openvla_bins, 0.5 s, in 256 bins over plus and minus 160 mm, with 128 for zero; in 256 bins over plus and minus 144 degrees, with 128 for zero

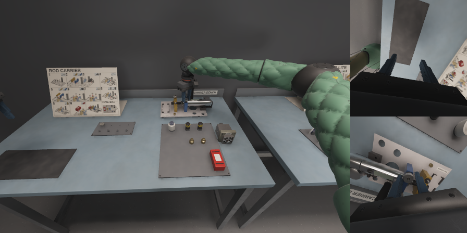R 69 -110 848, -1 78 62, -77 39 -50, 33. L -635 20 496, 0 79 62, -6 -62 78, 62. Base. Head 0 38. Camera 539, 0 -79 -62

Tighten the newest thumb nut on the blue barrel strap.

128 128 128 128 152 147 0 128 128 128 128 128 128 143 128 128 128 128 128
